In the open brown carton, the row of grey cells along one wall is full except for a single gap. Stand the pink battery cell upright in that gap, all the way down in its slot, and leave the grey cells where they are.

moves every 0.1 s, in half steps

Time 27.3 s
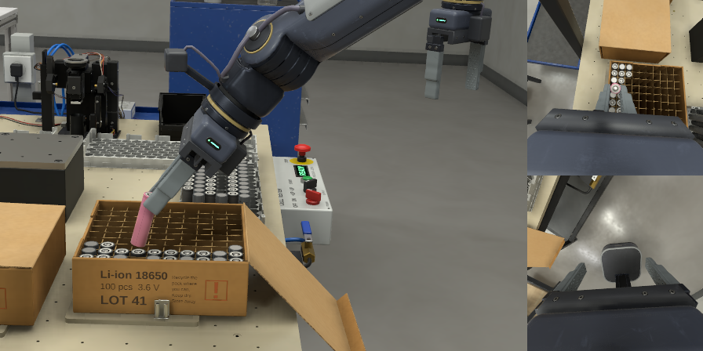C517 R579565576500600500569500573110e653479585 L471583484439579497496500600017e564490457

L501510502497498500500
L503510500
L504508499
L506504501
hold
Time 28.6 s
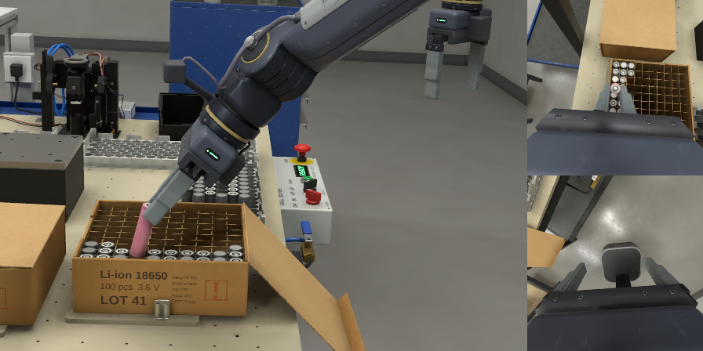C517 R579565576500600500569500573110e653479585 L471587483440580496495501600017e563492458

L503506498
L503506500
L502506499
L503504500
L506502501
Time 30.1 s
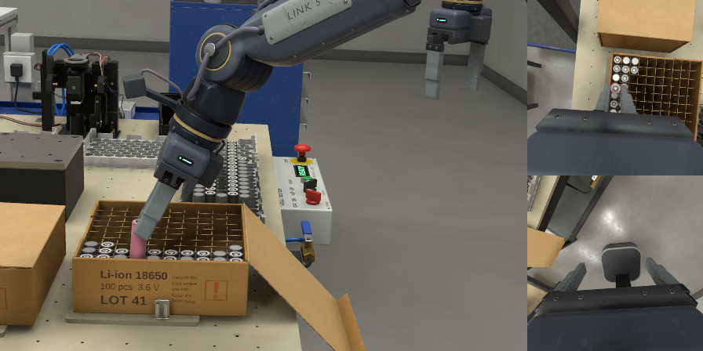C517 R579565576500600500569500573110e653479585 L469592483457590496496502600017e556501455

L503524500
L503520500
L500516500500500500516
hold
hold
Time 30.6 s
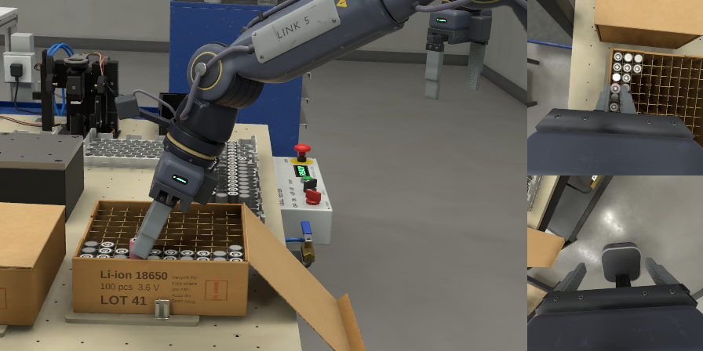C517 R579565576500600500569500573110e653479585 L468598483459591497496502600017e554504455

hold
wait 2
L503498500
hold
hold
L506482501
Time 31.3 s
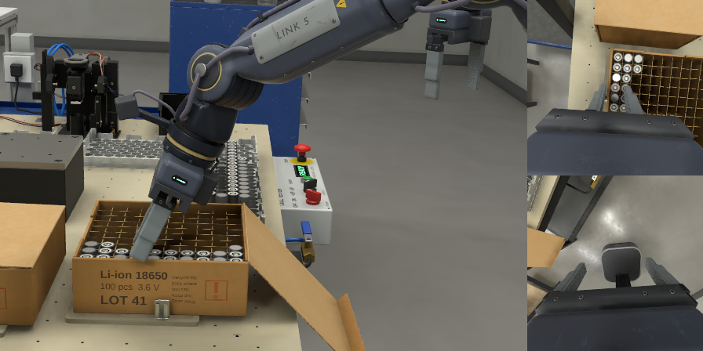C517 R579565576500600500569500573110e653479585 L468597483459591497496502600033e554504455

L511464502
L518446504
L522440504
L526444501
L522452499
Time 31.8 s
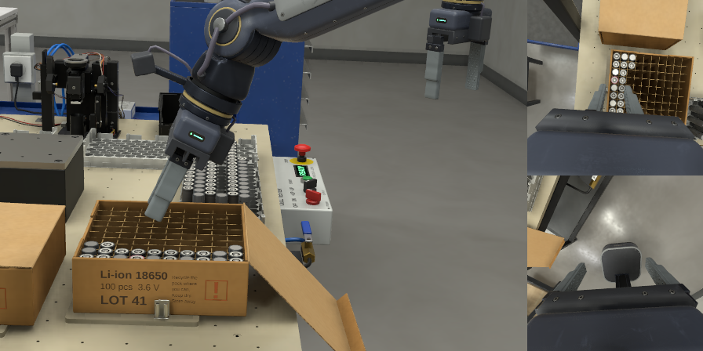C517 R579565576500600500569500573110e653479585 L473584484459591497496502600033e560496455

L517466500e517486493
L511476502
hold
hold
L504498499
hold
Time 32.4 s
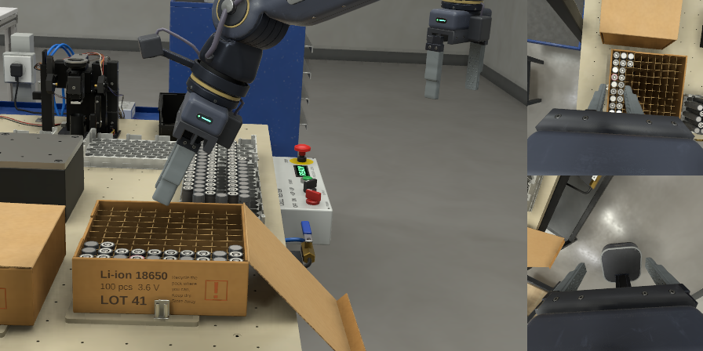C517 R579565576500600500569500573110e653479585 L475580484459591497496502600033e563493454

hold
hold
hold
hold
hold
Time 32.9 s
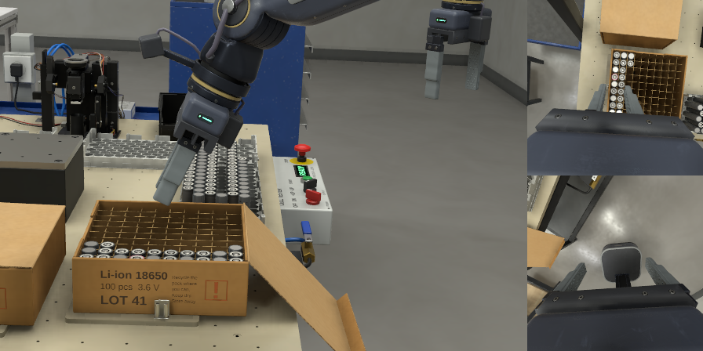C517 R579565576500600500569500573110e653479585 L475580484459591497496502600033e563493454

hold
hold
hold
hold
hold
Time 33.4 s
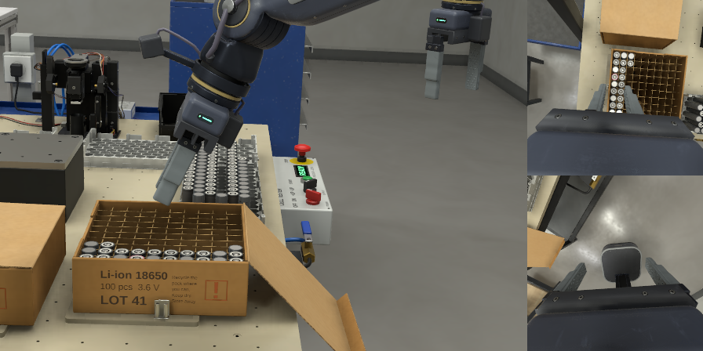C517 R579565576500600500569500573110e653479585 L475580484459591497496502600033e563493454

done
